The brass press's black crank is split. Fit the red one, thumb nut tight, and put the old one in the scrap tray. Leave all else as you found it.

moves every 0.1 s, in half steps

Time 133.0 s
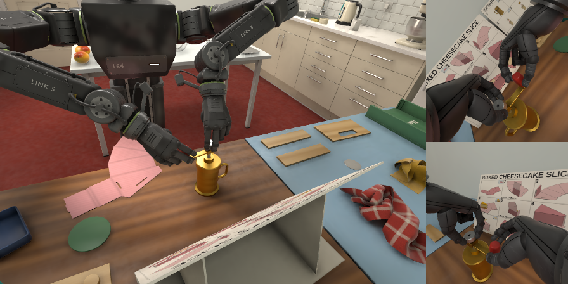C536 R489591362555571545563500422024t513521605i520558606m505557605r492534556l482533550e379538368 L502591370500600503490498599017t514477604i520449605m505446606r492466551l483467546e547519446

L502500504498636502500r500500498
L504498502497630504500r500500498l500500498
L504498500497630504500
L504498500497636504500e505576471
L502498502499644506500r500499499l500499499
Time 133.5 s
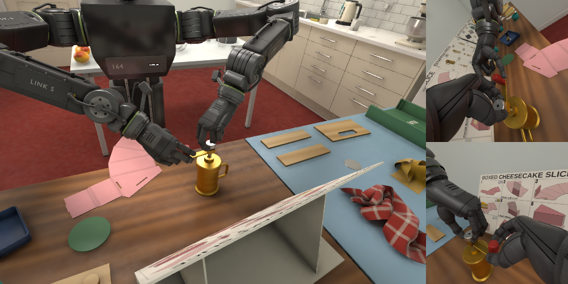C536 R489591362555571544563500422024t513521605i520558606m505557605r492534556l482533550e379538368 L503591370503600502572497569017t513477604i520449605m505446605r492466549l482467544e552531449

L500500502501648506500e466560421
L498500502501630508500
L496498502501588508500
Lt498486496r500499499l500499500
L498498502500518502500
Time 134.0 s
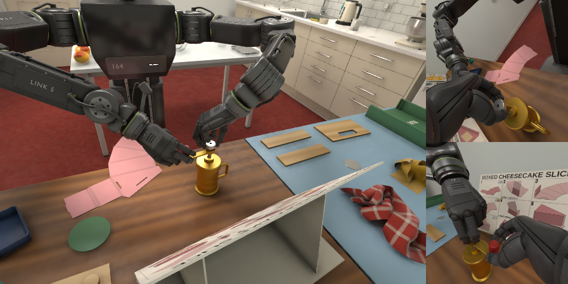C536 R489592362555571545563500422024t513521605i520558606m505557605r492534556l482533550e379538368 L503591370500600500600500500017t513477604i520449605m505446605r492465548l482466543e547539438

hold
Lt497490497i499504499m500507497r499499499
hold
Lt498495499i500502500m500504499
L498500502500496500500t500499500i500501500m500501500r501501500
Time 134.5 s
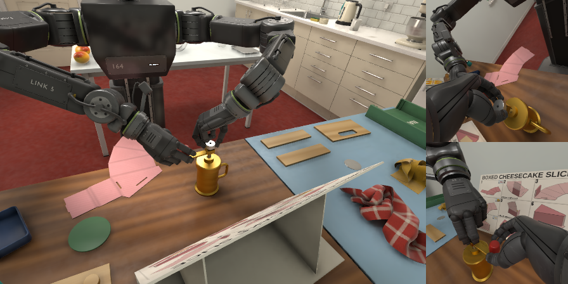C536 R489591362555571545563500422024t513521605i520558606m505557605r492534556l482533550e379538368 L503590370500600500600500498018t513478604i520449605m505446606r491464547l482465543e547539438

L498500502500488500500t500501500i500499500m500499500
L500500502500472500500t500501500m500499500e510492515
L500500502500446500500t500502500i500498500m500498500
L498500502500410498500t500502500i500497500m500498500
L498500500500380498500t500506500i500490499m500492499r500501501l500500501e530456565
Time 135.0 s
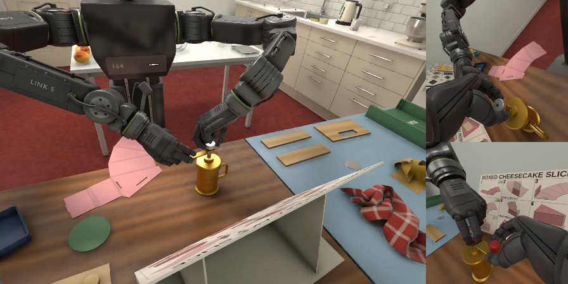C536 R489591362555571545563500423024t513521605i520558606m505557605r492534556l482533550e379538368 L503591370501600501597499523023t513480605i520446606m505443606r492465547l482465543e550538442

L498498500498368500500t500504500i499489499m500492499r500501505l500501503
L496496500496366502500i499490499m500494499
L494496503496372502500i500498500m500499500l501501504e495428527
L492494503496376502500l500500503e491454507
L492494501496372502500m500502500r499500502l500500501e486478486
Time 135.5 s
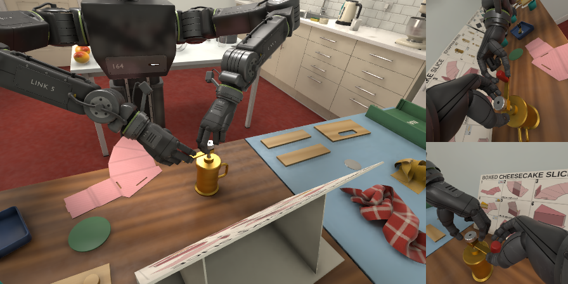C536 R489591362555571545563500423024t513521605i520558606m505557605r492534556l482533550e379538368 L503591371501600503544497590036t513484605i520436605m505436605r492466552l482466548e551525451

L496494498494362501500l500500501e477488462
L497494494494354499500l500500501
L497494494494348497500r500500502e435466413
L497496494494348497500l500500501e401436401
L498494496495348495500e367408397
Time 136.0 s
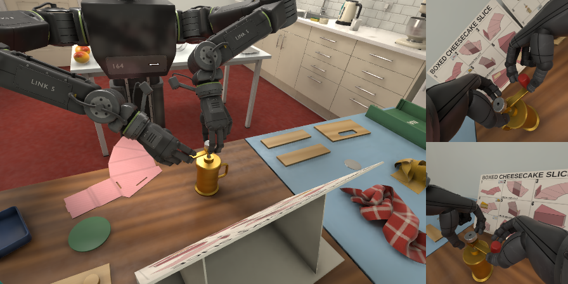C536 R489592362555571545563500422024t513521605i520558606m505557605r492534556l482533550e379538368 L502591370498600502450497587035t513484605i520437605m505437605r492466555l482466549e543520440

L500494500497346494500r500500501e339398404
L502492500499346494500e335418415
L502492502499374494500e369452435
L500492500499420494500l501501500
hold
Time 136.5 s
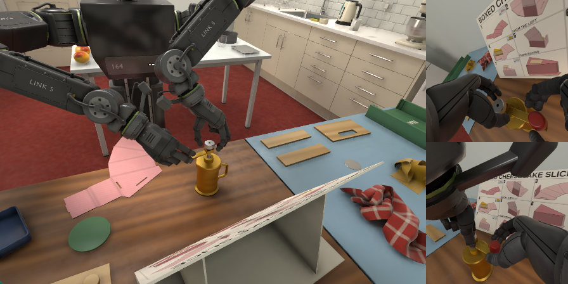C536 R489591362555571545563500423024t513521605i520558606m505557605r492534556l482533550e379537368 L503591370499600501401499514035t513484605i520437605m505437605r492466555l482467549e518506425

hold
L500498504l500500501
hold
Lt500499500
Lt500495500i500504500m500505500
L500500502500502500500
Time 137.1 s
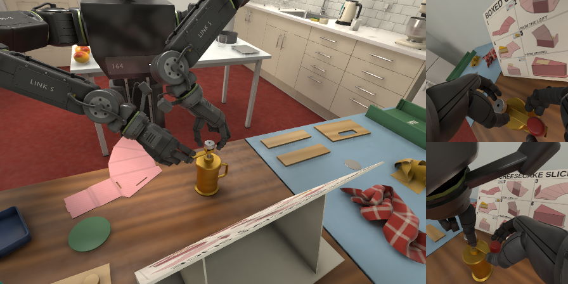C536 R489591362555571545563500422024t513521605i520558606m505557605r492534556l482533550e379538368 L503591370500600501400500508033t513483605i520438605m505438605r492466556l482467550e516506424

L500500502500504500500t500495500i500504500m500505500
L500498502500506500500t500496500i500504500m500505500
L500498502498508500500t499496500i500504500m500505500
L500498502498510500500t499495500i500504500m500505500
L500498502500520500500t499500500i500504501m500499500
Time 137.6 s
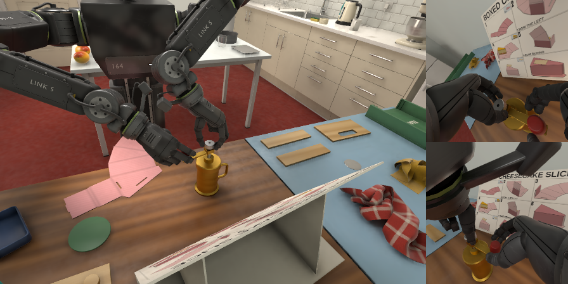C536 R489591362555571545563500422024t513521605i520558606m505557605r492534556l482533550e379538368 L503591370500600500401500511021t513478605i520444605m505445605r492466556l482467550e516506424

L498498502500534500500i500504500e506488513
L498500502500564500500i500505500m500499499
L498500502500598500500i500506500
L497500504500626502500t500493498i499502499m500502499e608526564
L497500506500640502500t500488497i499503498m500505499r500500498l500500498e648572579
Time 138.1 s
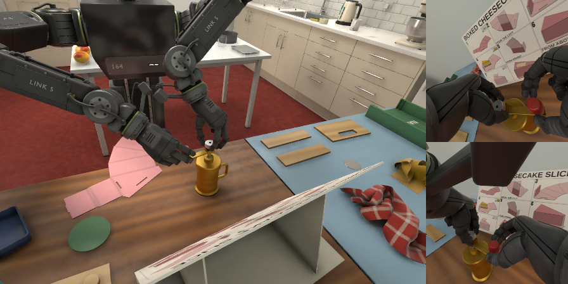C536 R489591362555571545563500423024t513521605i520558606m505557605r492534556l482533550e379538368 L502591369500600501417499556019t513478605i520450606m505444605r492466556l482467550e524504431

L499498508500646502500t501483496i499505498m500507498e660606592
L503498506498648500500t500485496i499507498m500508498r500500497l501500498e641610598
L505498505496646500500t499487496m500508497l501499498
L505498505496640500500r500500498
L504498503496634500500r500500498l500500498
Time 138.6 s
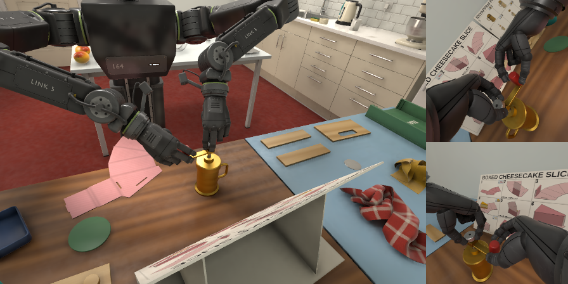C536 R489591362555571545563500422024t513521605i520558606m505557605r492534556l482533550e379538368 L502591370500600503501497600016t514475604i520449605m505444605r492466552l482466547e548520447

L504498502496628502500r500500498l500500498e525538523
L506498499496624502500
L504498500497628504500t498487496r500500498l500500498
L504498500498636504500
L502498500501644506500e480572436
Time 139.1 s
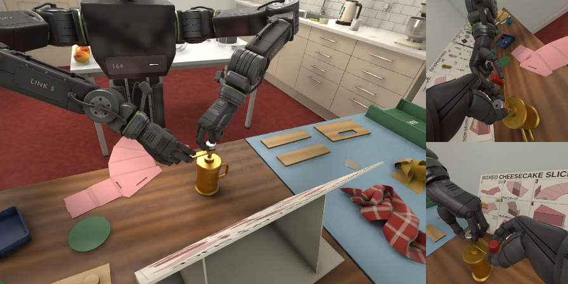C536 R489591362555571544563500422024t513521605i520558606m505557605r492534556l482533550e379538368 L503591371503600501577497563016t514475604i520449605m505444605r492466550l482466544e552531449

L500498500501646508500t497487496r500499498l500499499
L496498500501616508500
hold
L496500502500534504500
L498500502500512502500
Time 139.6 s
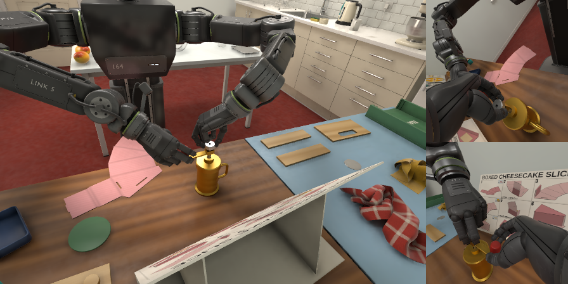C536 R489592362555571545563500423024t513521605i520558606m505557605r492534556l482533550e379538368 L503591370500600500600500499016t514475604i520449605m505444605r492465548l482465543e547539438

hold
hold
L498500500500498500500t498489497i499505498m500507498r500499499l500500499
L498500500500492500500t499495499i500502499m500503499
L498500500500478500500t500501500i500499500m500499500r500501500l500500501e508492513
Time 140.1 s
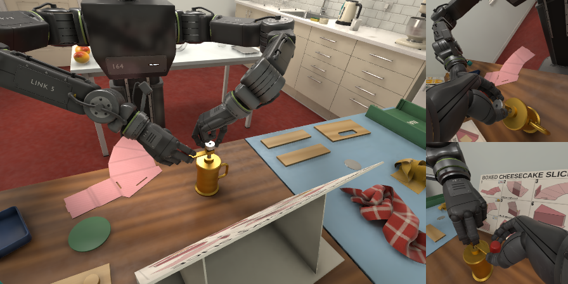C536 R489591362555571545563500422024t513521605i520558606m505557605r492534556l482533550e379537368 L503591370500600501600500500017t514476605i520449605m506444605r492465547l482465543e547539438

L498500500500460498500t500501500i500499500r500501501l500500501
L498500500500424498500t500501500i500498500m500498500
L498498500500390498500t500502500i500498500m500498500e532462565
L498498502498370500500t500504500i500495500m500496500
L496496502496366500500t499507500i500490500m500492500r500500503l501501502e510422553
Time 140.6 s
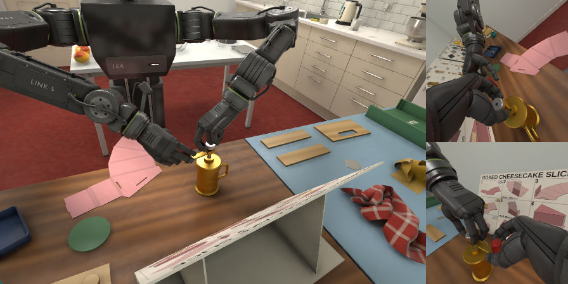C536 R489591362555571545563500423024t513521605i520558606m505557605r492534556l482533550e379537368 L503591370502600502582497558026t514480605i521443605m506440605r492466548l481465544e551533446

L494496503496370502500t499505500i499489500l500501502
L492496503497378504500i499494500m500498500r500499504l501502503e490440513
L492496503496380502500i499499500m500502500r500500504l501502503e490470497
L496496500496372502500i500502500r500501504
L498494496494360501500
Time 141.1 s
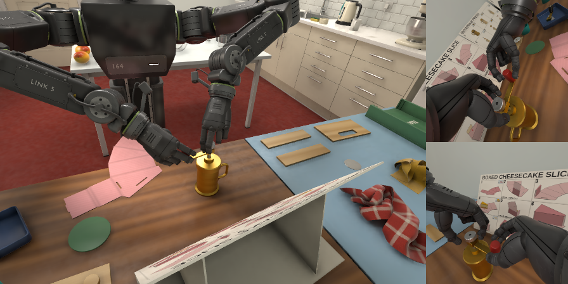C536 R489591362555571545563500423024t513521605i520558606m505557605r492534556l482533550e379537368 L502591371500600503510497599035t513484605i520437605m506437605r492466554l483468548e550523450

L499494494494350499500l500500501e447476424
L497494494494346497500e420460405
L498496496496346497500e387432397
L500496498499346494500l500499501e355414399
L502494500499346494500e332408407
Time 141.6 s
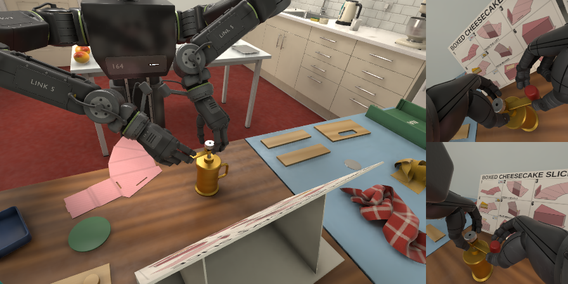C536 R489592362555571545563500423024t513521605i520558606m505557605r492534556l482533550e379537368 L502592370497600501420497560034t513484605i520437605m506437605r492467555l482468549e535514434

L502492502499356494500e340430425
L500492502499396494500e385460449
hold
hold
hold
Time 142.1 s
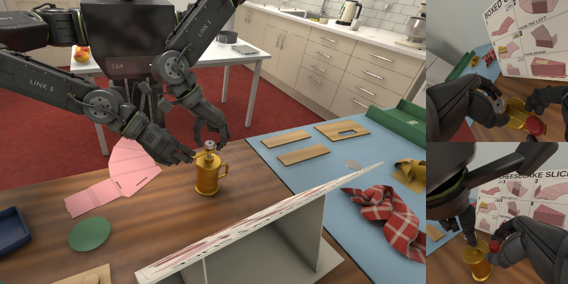C536 R489591362555571545563500423024t513521605i520558606m505557605r492534556l482533550e379537368 L503591370500600500400500508034t513484605i520437605m506437605r492467555l482467550e515505424

hold
hold
Lt499496500i500503500m500503500
L500498502500504500500t499495500i500505500m500505500
Lt500495500i500505500
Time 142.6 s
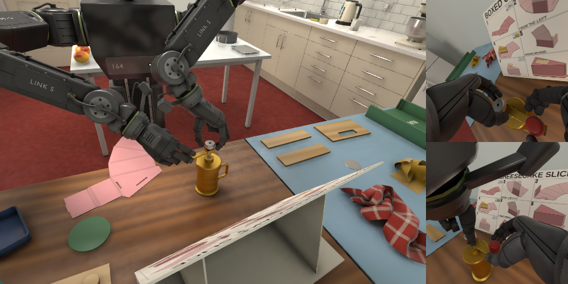C536 R489591362555571545563500422024t513521605i520558606m505557605r492534556l482533550e379537368 L503591370500600500400500509027t512480605i520441605m506440605r492467555l482467550e514505424

L500498502500506500500t500495500i500505500m500505500
L500498502500508500500t500495500i500505500m500505500
L498498502500512500500t500495500i500505500m500505500
L498500502500526500500t500501500i500505500m499500500
L498500502500544500500t500497499i500501499m500501499
